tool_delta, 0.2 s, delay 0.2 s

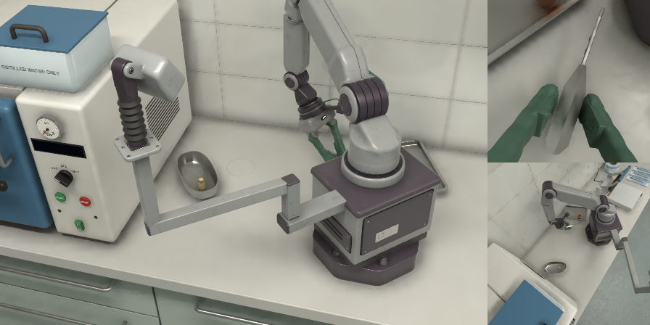R 175 982 1254, 43 84 -33, -70 7 -71, 23. Camera 1038, -3 62 78, 100 5 0

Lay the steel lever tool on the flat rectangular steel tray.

R550424532501498496492
